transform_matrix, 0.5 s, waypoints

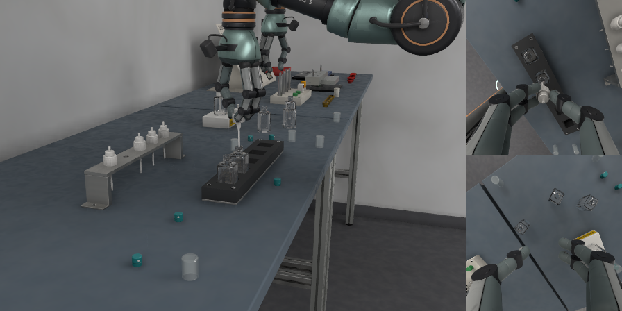R 557 -331 1012, 0 0 -100, 31 95 0, 45, tips 0 -32 145, 12 30 146, -12 30 147. L 408 215 988, 0 0 -100, 92 -39 0, 13, tips 0 16 145, 12 -14 146, -12 -14 146. Base. Camera 20 1018 1164, 43 -86 -28, -90 -44 0
right matrix: -0.952 0.307 -0.001 0.557 0.307 0.952 -0.003 -0.331 0.000 -0.003 -1.000 1.012; gripper: 0.045; thumb: 0.000 -0.032 0.145; index: 0.012 0.030 0.146; middle: -0.012 0.030 0.147
left matrix: 0.392 0.920 0.003 0.408 0.920 -0.392 0.002 0.215 0.003 0.002 -1.000 0.988; gripper: 0.013; thumb: 0.000 0.016 0.145; index: 0.012 -0.014 0.146; middle: -0.012 -0.014 0.146
base: 0.000 0.000 0.000

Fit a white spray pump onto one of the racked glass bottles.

right matrix: -0.952 0.307 -0.001 0.557 0.307 0.952 -0.004 -0.331 0.000 -0.004 -1.000 1.013
left matrix: 0.392 0.920 0.004 0.407 0.920 -0.392 0.002 0.215 0.004 0.003 -1.000 0.975; gripper: 0.000; thumb: 0.000 0.003 0.140; index: 0.012 -0.004 0.143; middle: -0.012 -0.005 0.143
